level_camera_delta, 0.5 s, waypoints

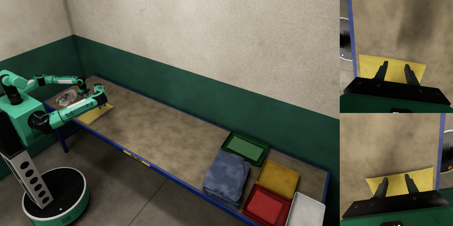R -637 1342 1759, 0 100 0, -57 0 -82, 48. L -827 1343 1888, 0 100 0, 57 0 82, 48. Base. Camera 1470, 0 63 78, 100 0 0

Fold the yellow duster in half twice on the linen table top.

R463590524500500500504 L537588471500500500504 B500500500
